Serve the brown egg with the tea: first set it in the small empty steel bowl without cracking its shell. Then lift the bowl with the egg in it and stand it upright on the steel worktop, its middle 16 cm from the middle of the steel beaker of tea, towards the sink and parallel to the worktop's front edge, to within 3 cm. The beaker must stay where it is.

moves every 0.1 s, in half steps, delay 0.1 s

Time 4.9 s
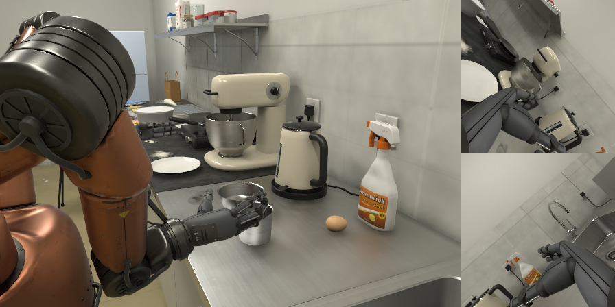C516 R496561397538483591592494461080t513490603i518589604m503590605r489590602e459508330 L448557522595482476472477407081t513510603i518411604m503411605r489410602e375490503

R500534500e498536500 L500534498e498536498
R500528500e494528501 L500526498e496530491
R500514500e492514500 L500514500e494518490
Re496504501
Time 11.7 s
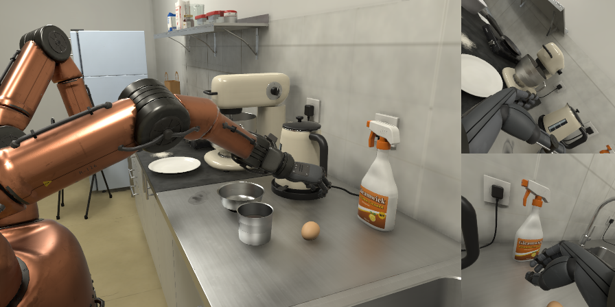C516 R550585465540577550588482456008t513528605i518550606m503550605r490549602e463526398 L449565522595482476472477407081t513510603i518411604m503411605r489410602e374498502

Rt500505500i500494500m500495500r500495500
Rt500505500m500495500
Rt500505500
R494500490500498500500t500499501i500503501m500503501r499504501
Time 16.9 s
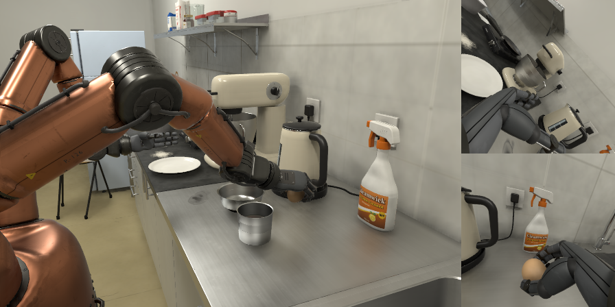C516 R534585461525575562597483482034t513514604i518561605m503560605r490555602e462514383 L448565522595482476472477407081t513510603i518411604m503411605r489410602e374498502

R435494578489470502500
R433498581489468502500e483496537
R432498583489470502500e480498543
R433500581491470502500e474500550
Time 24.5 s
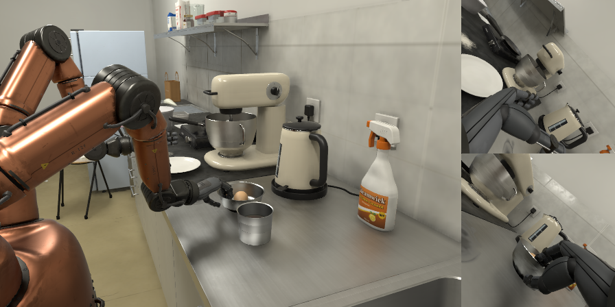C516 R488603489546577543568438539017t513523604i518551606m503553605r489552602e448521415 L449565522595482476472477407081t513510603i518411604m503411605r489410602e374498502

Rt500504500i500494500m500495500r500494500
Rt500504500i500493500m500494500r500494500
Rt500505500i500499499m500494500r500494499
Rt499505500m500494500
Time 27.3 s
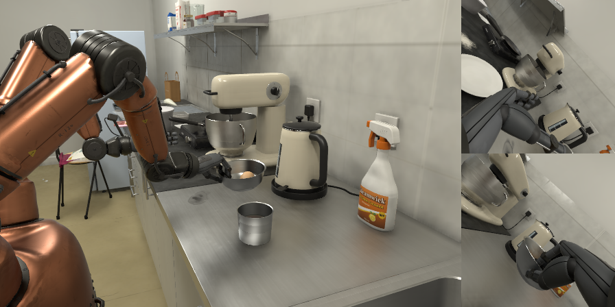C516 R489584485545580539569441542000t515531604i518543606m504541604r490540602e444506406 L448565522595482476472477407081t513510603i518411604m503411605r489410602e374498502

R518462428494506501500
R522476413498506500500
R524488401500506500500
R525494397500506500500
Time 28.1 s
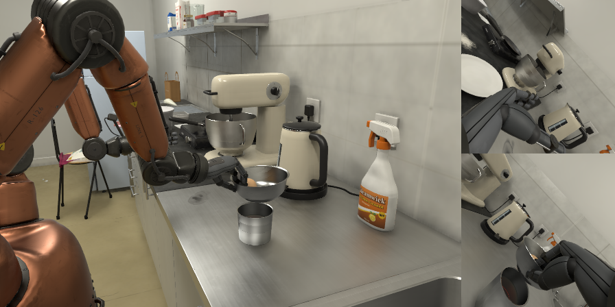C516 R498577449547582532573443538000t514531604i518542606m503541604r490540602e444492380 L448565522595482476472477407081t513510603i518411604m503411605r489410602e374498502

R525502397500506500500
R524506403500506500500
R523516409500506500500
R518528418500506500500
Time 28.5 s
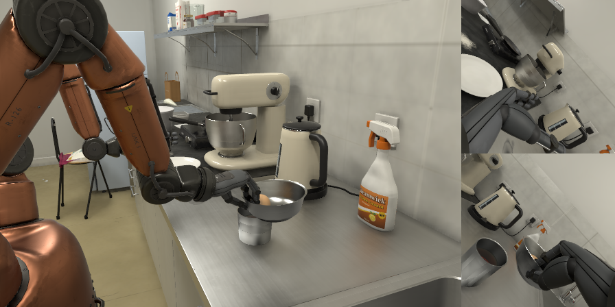C516 R504578424549582530575443534000t514531604i518542605m503541603r490540602e444490367 L449565522595482476472477407081t513510603i518411604m503411605r489410602e374498502

R514542438
R510550457500504500500t497526487m501498499
R506562475
R503570486
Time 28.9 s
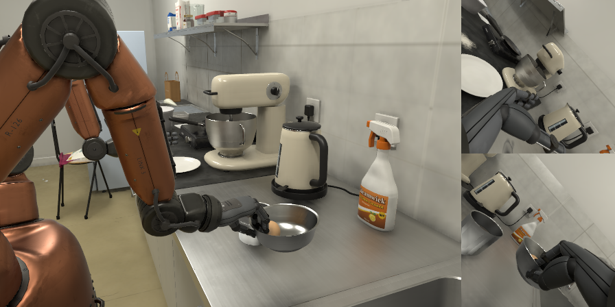C516 R507588412549582528576444532000t514531604i518542605m504541604r490540602e449494362 L449565522595482476472477407081t513510603i518411604m503411605r489410602e374498502

R502568492
R501558494
R498540498
R498524500t498520492i499486493m500498499r500497498
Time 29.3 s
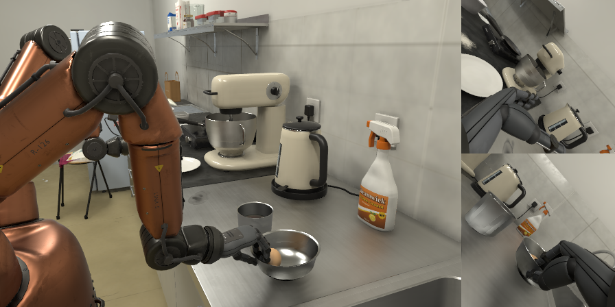C516 R508601410549582528576444532000t514531604i518542605m504541604r490540602e459505366 L449565522595482476472477407081t513510603i518411604m503411605r489410602e374498502

R500512500t498507498i500495498m500499500r500499499
Rt500499500i500501500m500501500r500501500
Rt500497500i501503500m500503500r500503500
Rt500495500i500506501m500506500r500504500
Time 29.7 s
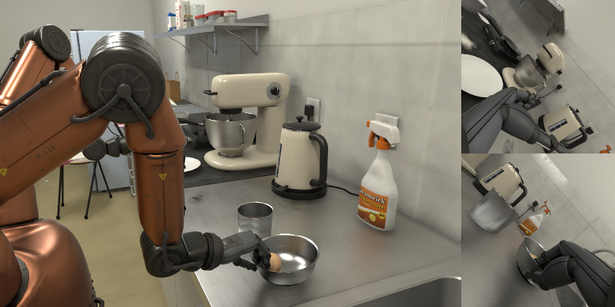C516 R508604410550582528576443532001t514529604i517544606m504542604r490541602e462508367 L448565522595482476472477407081t513510603i518411604m503411605r489410602e374498502

Rt499489500i500515500m500512501r499516500
Rt499492500i500516499m500512501r500513500
Rt499497500i500510499r500510501
Ri500502499r500504501
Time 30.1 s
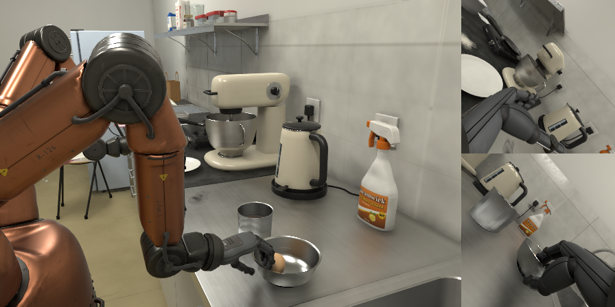C516 R508604410549582528576444532020t514521604i517555606m504552604r489553602e462508367 L448565522595482476472477407081t513510603i518411604m503411605r489410602e374498502

Ri500498500
Rr500501500
hold
hold
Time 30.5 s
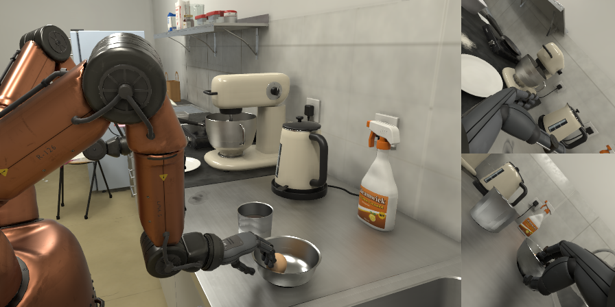C516 R508604410550582528576444532022t513522604i517557605m504556605r489557602e462508367 L448565522595482476472477407081t513510603i518411604m503411605r489410602e374498502

hold
hold
hold
hold
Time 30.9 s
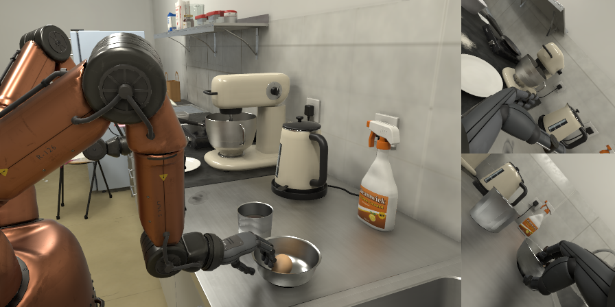C516 R508604410550582528576444532022t513522604i517557605m504556605r490557602e462508367 L448565522595482476472477407081t513510603i518411604m503411605r489410602e374498502

hold
hold
hold
R491484496t499490500i500510500m499511500r500510500
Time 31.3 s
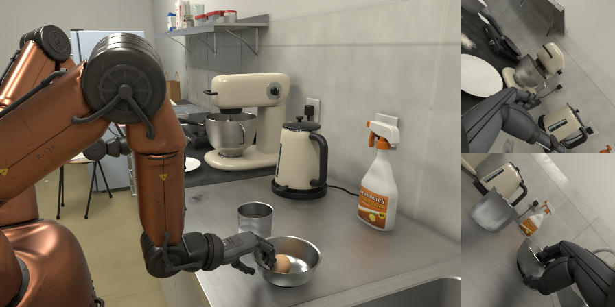C516 R508604410550582528576444532022t513522604i517557605m504556605r490557602e462508367 L448565522595482476472477407081t513510603i518411604m503411605r489410602e374498502

R483468492t499484500i500516500m499515501r500514500
R476448488m499515500r500512500
R473434482t500491500r500509500
R484426472m500504500
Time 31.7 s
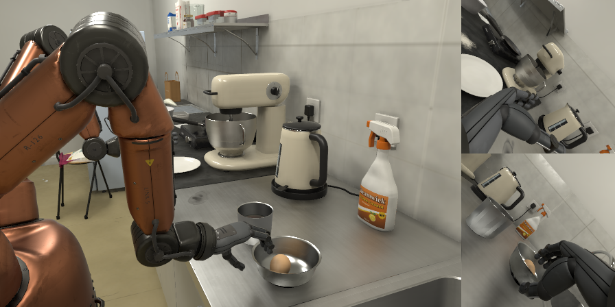C516 R504596408550582528576444532051t512508604i518572605m503571605r490570602e457502364 L449565522595482476472477407081t513510603i518411604m503411605r489410602e374498502

R497426460
R508432455
R514440458
R511454468
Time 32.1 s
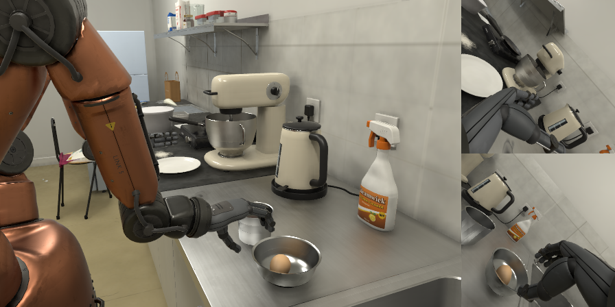C516 R504581400550582528576443532055t512506604i517573605m503573605r490574603e443490354 L448565522595482476472477407081t513510603i518411604m503411605r489410602e374498502

R507470479
R505486489
R503494497
hold
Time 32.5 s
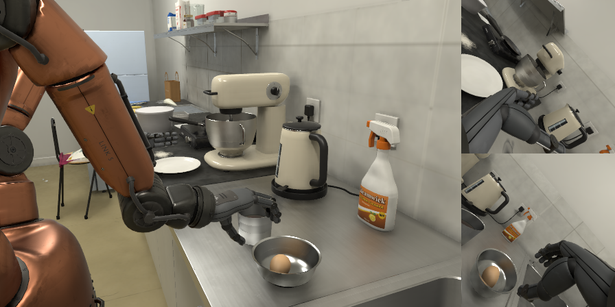C516 R505575396550582528576444532055t512506604i517573605m503573605r490574603e436486348 L448565522595482476472477407081t513510603i518411604m503411605r489410602e374498502

hold
hold
hold
hold
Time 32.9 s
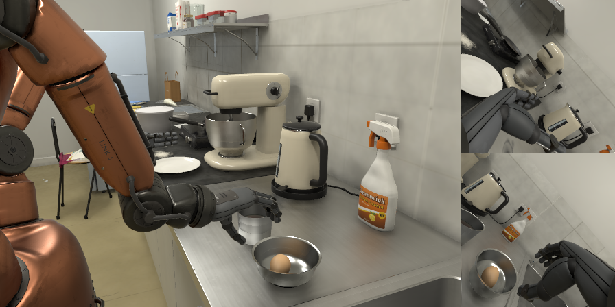C516 R505575396550582528576443532055t512506604i517573605m503573605r490574603e435486348 L448565522595482476472477407081t513510603i518411604m503411605r489410602e374498502

hold
hold
hold
hold
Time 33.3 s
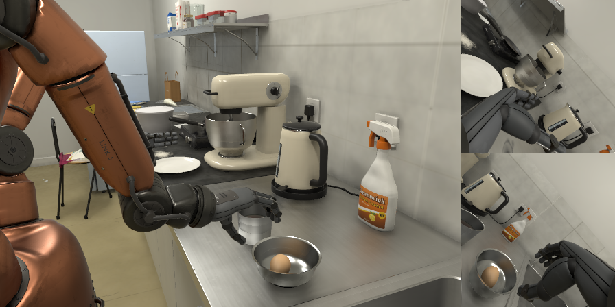C516 R505575396550582528576443532055t512506604i517573605m503573605r490574603e436486348 L448565522595482476472477407081t513510603i518411604m503411605r489410602e374498502

hold
hold
hold
hold
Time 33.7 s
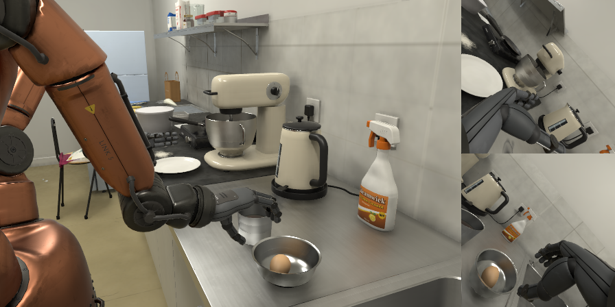C516 R505575396550582528576443532055t512506604i517573605m503573605r490574603e436486348 L448565522595482476472477407081t513510603i518411604m503411605r489410602e374498502

hold
hold
hold
hold
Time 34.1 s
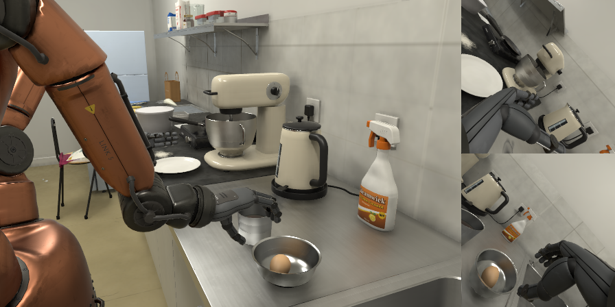C516 R505575396550582528576443532055t512506604i517573605m503573605r490574603e436486348 L448565522595482476472477407081t513510603i518411604m503411605r489410602e374498502

done
